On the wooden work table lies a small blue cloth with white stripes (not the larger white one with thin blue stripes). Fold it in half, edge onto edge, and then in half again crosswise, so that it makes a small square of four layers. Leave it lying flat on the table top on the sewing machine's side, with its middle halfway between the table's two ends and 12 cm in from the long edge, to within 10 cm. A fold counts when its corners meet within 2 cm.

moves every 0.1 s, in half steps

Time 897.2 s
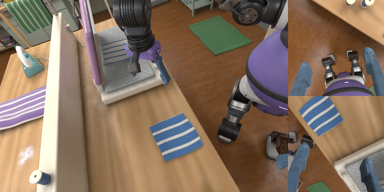C552 R486598343500600500412500547100e510541419 L567607269500600500412500547100e640584268

hold
R500496500 L500496500
R500486500e500486500 L500488500e500486500
R500474500e500472500 L500474500e500474500
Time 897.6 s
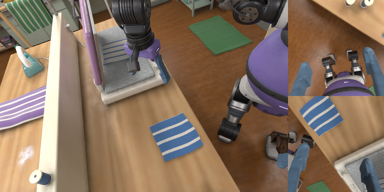C552 R486595342500600500412500547100e510540419 L566605269500600500412500547100e640583268

R500464500e500462500 L500462500e500462500
R500454500e500458500 L500454500e498456501
R500446500e502454499 L500448500e498452501
R500452500e502456499 L500452500e500454500
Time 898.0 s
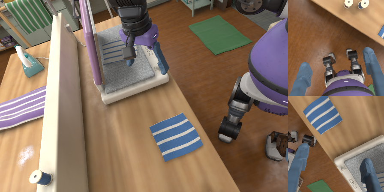C552 R486585342500600500412500547100e510530419 L567594269500600500412500547100e639573268

R500460500e500460500 L500458500e500460500
R500462500e500460500 L500460500e500460500
R500460500e500460500 L500460500e500460500
R500460500e500460500 L500460500e500460500
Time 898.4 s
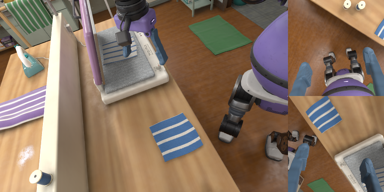C552 R486576342500600500412500547100e510521419 L567585269500600500412500547100e639564269

R500460500e500460500 L500460500e500460500
R500462500e500460500 L500462500e500460500
R500460500e500460500 L500460500e500460500
R500460500e500460500 L500460500e500460500
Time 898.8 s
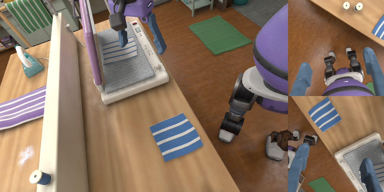C552 R486567342500600500412500547100e510513419 L567576269500600500412500547100e639555268

R500462500e500462500 L500462500e500462500
R500464500e500464500 L500464500e500464500
R500468500e498466501 L500468500e502466499
R500478500e496468502 L500478500e504472498
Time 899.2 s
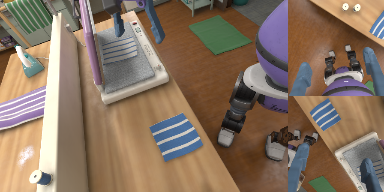C552 R486560342500600500412500547100e510504419 L567568269500600500412500547100e639547268

R500490500 L500492500
R500498500
hold
hold
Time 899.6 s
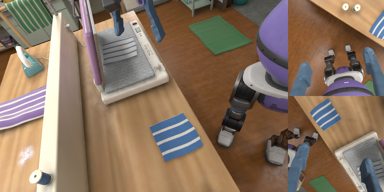C552 R486559342500600500412500547100e510502419 L567568269500600500412500547100e640546268

hold
L500498500
R496502502
R492510508500498500500
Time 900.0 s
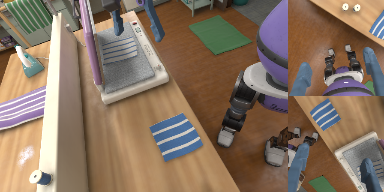C552 R486560343500600500412500547100e510502419 L567568269500600500412500547100e640546268

R485518515500496500500
R475528523500496500500
R469542530502494499500e483544522
R467556535503490501500e480556526
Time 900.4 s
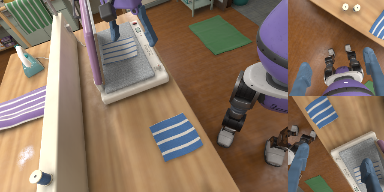C552 R480567348500600501410500543100e507509423 L567568269500600500412500547100e640546268

R466568538503488501500e481564527
R468580537504484498500e478580526
R473594535506480498500e479590522
R480606530506478498500e484594518
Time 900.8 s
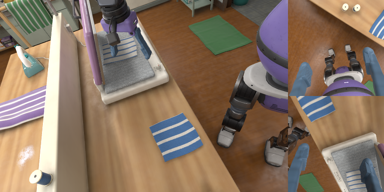C552 R474586356501600503405500531100e502526429 L567568269500600500412500547100e640545268

R491612521506474498500e487600510
R504618509506470498500e488608503
R516620496506466498500e494614490
R527620482506462498500
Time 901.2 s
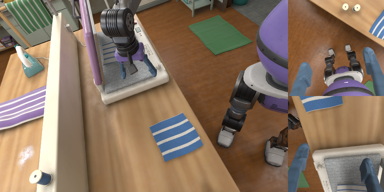C552 R475612357503600508400502507100e500550429 L566568269500600500412500547100e640545268

R540614466502460499500
R551606455502458499500
R552592443500458500500
R555580434498460501500e515592448
